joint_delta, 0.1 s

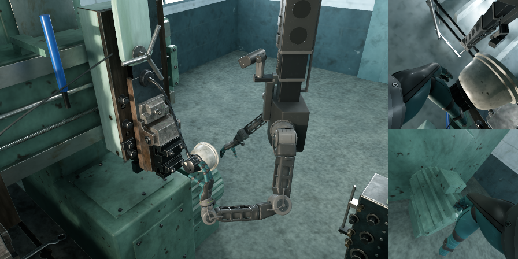R joints -37 52 -8 95 17 -16 35, 300 -454 764, 0 0 -100, 100 0 0, 96, tips 15 -12 123, 21 106 124, 4 106 125, -13 107 122. L joints 1 40 11 85 17 80 44, 475 447 1327, 64 -54 55, 57 -14 -81, 96, tips 15 10 124, 21 -104 124, 4 -104 125, -12 -105 122. Torso joints 507. Base. Camera 363 1672 2291, 8 -85 -51, -100 -7 -3

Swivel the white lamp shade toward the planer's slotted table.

L505502493520498465493500t500501500i500500500m500500500r500500500 B500500500
